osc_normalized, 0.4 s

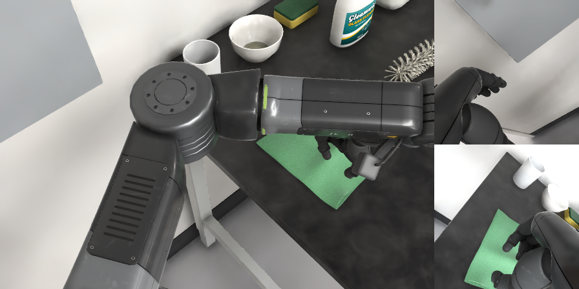R 111 -697 1012, -1 0 -100, 100 -1 -1, 17, tips 15 24 124, 15 70 125, 6 43 74, -10 40 66, -21 39 60. L 363 -64 1105, 0 0 -100, -100 0 0, 96, tips 15 12 123, 21 -106 124, 4 -106 125, -13 -107 122, -28 -104 102. Camera -96 -331 1605, 49 -33 -80, -64 -77 -7

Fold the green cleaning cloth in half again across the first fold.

[0.194, -0.011, -0.257, 0.003, 0.001, 0.031, 0.21, 0.001, -0.083, 0.003, 0.001, 0.081, 0.000, 0.000, 0.000, 0.000, 0.000, 0.000, 0.000, 0.000, 0.000, 0.000, 0.000, 0.000, 0.000, 0.000, 0.000, 0.000, -1.00, 0.000, 0.000, 0.000, 0.000, 0.000, 0.000, 0.000, 0.000, 0.000, 0.000, 0.000, 0.000, 0.000, 0.000, 0.000]
